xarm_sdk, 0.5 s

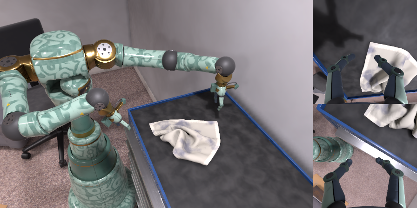R 331 159 1048, -10 37 -92, 83 54 13, 40, tips 0 -27 97, 0 23 97. L 343 529 1042, 0 0 -100, 96 -27 0, 32, tips 0 22 96, 0 -21 97. Camera 904 80 1646, -71 25 -66, 35 94 -2
right.set_servo_cartesian([330.8, 158.7, 1048.0, 172.2, -21.2, 126.0])
right.set_gripper_position(405)
right.move_thumb(0.0, -27.1, 96.6)
right.move_index(0.0, 23.4, 97.0)
left.set_servo_cartesian([343.2, 529.0, 1042.0, 180.0, -0.3, 74.1])
left.set_gripper_position(328)
left.move_thumb(0.0, 21.7, 96.5)
left.move_index(0.0, -21.3, 96.9)

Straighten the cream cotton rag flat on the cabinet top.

right.set_servo_cartesian([313.3, 257.9, 1019.1, 178.0, -33.4, 91.8])
right.set_gripper_position(10)
right.move_thumb(0.0, -13.7, 93.3)
right.move_index(0.0, 9.5, 92.1)
left.set_servo_cartesian([379.5, 513.4, 1021.6, 180.1, 0.0, 68.3])
left.move_thumb(0.0, 22.1, 96.5)
left.move_index(0.0, -21.5, 96.9)
